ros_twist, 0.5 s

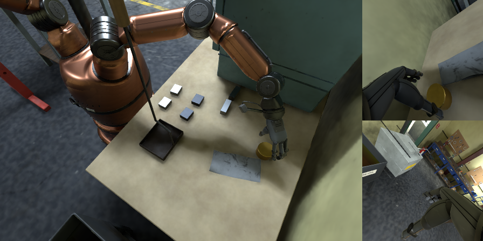R 594 20 298, 0 0 -100, 100 0 0, 81, tips 13 -10 103, 18 89 104, 3 90 105, -11 90 102. L -8 800 74, 4 4 -100, -65 -76 -6, 81, tips 12 9 104, 18 -88 105, 3 -88 105, -11 -89 102. Camera 381 750 717, -42 -35 -84, -55 83 -7

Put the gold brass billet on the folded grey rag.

right_twist: {linear: {x: 0.000, y: 0.000, z: 0.000}, angular: {x: 0.00, y: 0.00, z: 0.00}}
right_gripper: {position: 0.081}
right_thumb: {thumb_x: 0.000, thumb_y: 0.000, thumb_z: 0.000}
right_index: {index_x: 0.000, index_y: 0.000, index_z: 0.000}
right_middle: {middle_x: 0.000, middle_y: 0.000, middle_z: 0.000}
right_ring: {ring_x: 0.000, ring_y: 0.000, ring_z: 0.000}
left_twist: {linear: {x: -0.004, y: 0.003, z: -0.030}, angular: {x: 0.00, y: 0.01, z: 0.01}}
left_gripper: {position: 0.081}
left_thumb: {thumb_x: 0.002, thumb_y: -0.007, thumb_z: 0.002}
left_index: {index_x: 0.000, index_y: 0.007, index_z: 0.004}
left_middle: {middle_x: 0.000, middle_y: 0.004, middle_z: 0.001}
left_ring: {ring_x: 0.000, ring_y: 0.005, ring_z: 0.000}
